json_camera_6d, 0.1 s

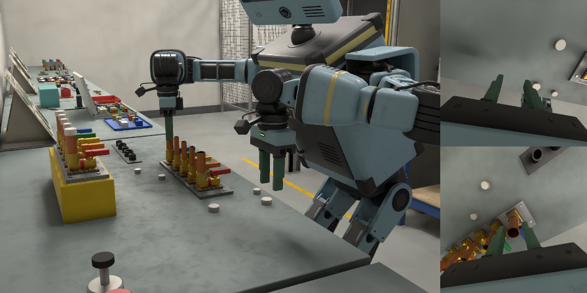R -155 -36 1369, 2 97 25, -8 -25 97, 36. L 111 75 974, 1 97 25, -42 -23 88, 44. Base. Camera 408, -1 -97 -25
{"right": {"position": [-0.155, -0.036, 1.369], "rotation": [-0.997, 0.038, -0.072, -0.079, -0.246, 0.966], "gripper": 0.036}, "left": {"position": [0.111, 0.075, 0.974], "rotation": [-0.908, 0.113, -0.403, -0.418, -0.225, 0.880], "gripper": 0.044}, "base": [0.000, 0.000, 0.000]}

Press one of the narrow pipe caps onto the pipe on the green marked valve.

{"right": {"position": [-0.157, -0.052, 1.365], "rotation": [-0.997, 0.037, -0.072, -0.079, -0.246, 0.966], "gripper": 0.036}, "left": {"position": [0.111, 0.076, 0.974], "rotation": [-0.908, 0.113, -0.403, -0.418, -0.225, 0.880], "gripper": 0.044}, "base": [0.000, 0.000, 0.000]}
